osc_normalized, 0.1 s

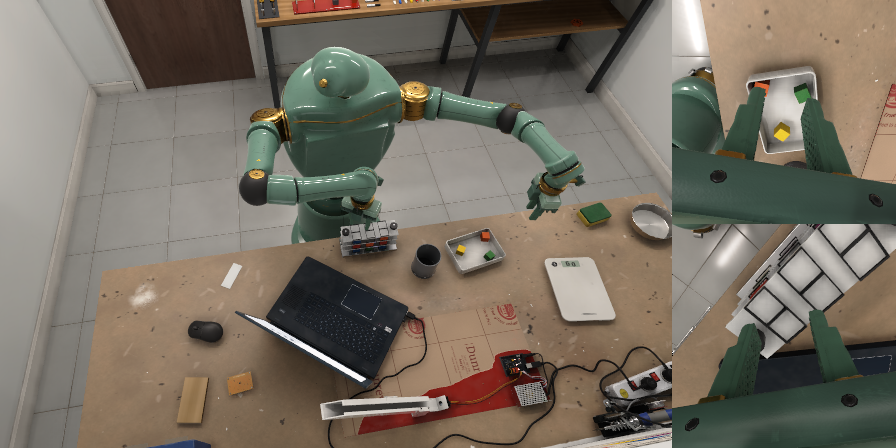R 424 -25 917, 0 0 -100, 62 79 0, 40. L 553 484 980, 0 0 -100, 95 -30 0, 31. Base. Camera 1082 -277 2036, -51 13 -85, 25 97 0

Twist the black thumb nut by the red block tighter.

[-0.003, -0.042, -0.009, -0.005, -0.001, 0.202, 0.27, 0.000, 0.000, 0.000, 0.000, 0.000, 0.000, 0.44, 0.000, 0.000, 0.000]
